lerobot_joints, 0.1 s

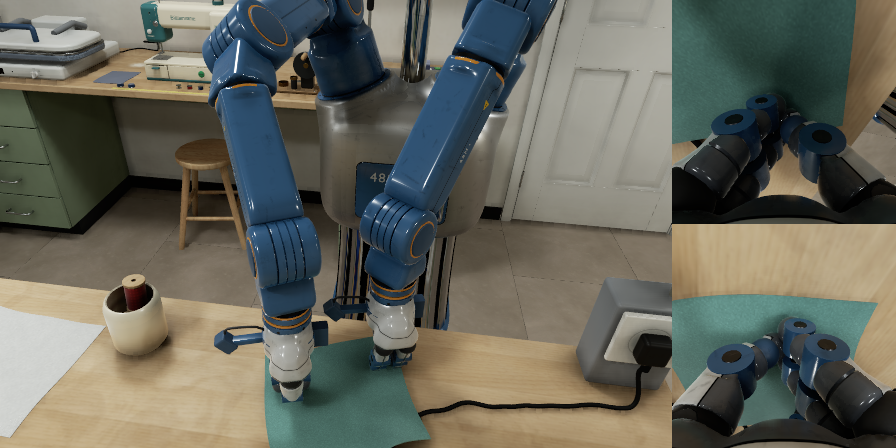R joints 12 82 24 55 -56 56 -167, 609 -126 26, 0 0 -100, -96 -28 0, 0, tips 0 -9 116, 16 5 118, -16 5 118. L joints -15 78 -4 72 -25 38 53, 535 -3 24, 0 0 -100, -95 -30 0, 0, tips 0 4 116, 15 -8 119, -16 -7 119. Torso joints 331. Camera 1030 -7 569, -82 -12 -55, -15 99 1
{"right_j1.pos": 11.6, "right_j2.pos": 82.2, "right_j3.pos": 23.9, "right_j4.pos": 54.6, "right_j5.pos": -55.6, "right_j6.pos": 56.1, "right_j7.pos": -167.3, "right_grip.pos": 0, "right_thumb_x.pos": 0.0, "right_thumb_y.pos": -8.6, "right_thumb_z.pos": 115.6, "right_index_x.pos": 15.7, "right_index_y.pos": 4.5, "right_index_z.pos": 118.0, "right_middle_x.pos": -15.6, "right_middle_y.pos": 5.0, "right_middle_z.pos": 118.3, "left_j1.pos": -14.9, "left_j2.pos": 78.0, "left_j3.pos": -4.0, "left_j4.pos": 72.0, "left_j5.pos": -25.5, "left_j6.pos": 38.0, "left_j7.pos": 52.7, "left_grip.pos": 0, "left_thumb_x.pos": 0.0, "left_thumb_y.pos": 3.6, "left_thumb_z.pos": 115.7, "left_index_x.pos": 14.9, "left_index_y.pos": -7.7, "left_index_z.pos": 119.2, "left_middle_x.pos": -15.7, "left_middle_y.pos": -7.2, "left_middle_z.pos": 119.3, "t1.pos": 330.8}

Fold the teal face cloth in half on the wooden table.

{"right_j1.pos": 11.6, "right_j2.pos": 82.5, "right_j3.pos": 23.8, "right_j4.pos": 54.3, "right_j5.pos": -55.7, "right_j6.pos": 56.0, "right_j7.pos": -167.4, "right_grip.pos": 0, "right_thumb_x.pos": 0.0, "right_thumb_y.pos": -7.7, "right_thumb_z.pos": 115.4, "right_index_x.pos": 14.9, "right_index_y.pos": 6.0, "right_index_z.pos": 118.7, "right_middle_x.pos": -14.9, "right_middle_y.pos": 6.4, "right_middle_z.pos": 119.0, "left_j1.pos": -14.8, "left_j2.pos": 78.2, "left_j3.pos": -4.0, "left_j4.pos": 71.8, "left_j5.pos": -25.4, "left_j6.pos": 38.2, "left_j7.pos": 52.6, "left_grip.pos": 0, "left_thumb_x.pos": 0.0, "left_thumb_y.pos": -1.8, "left_thumb_z.pos": 112.5, "left_index_x.pos": 15.7, "left_index_y.pos": -4.0, "left_index_z.pos": 117.4, "left_middle_x.pos": -15.5, "left_middle_y.pos": -4.1, "left_middle_z.pos": 117.9, "t1.pos": 330.7}
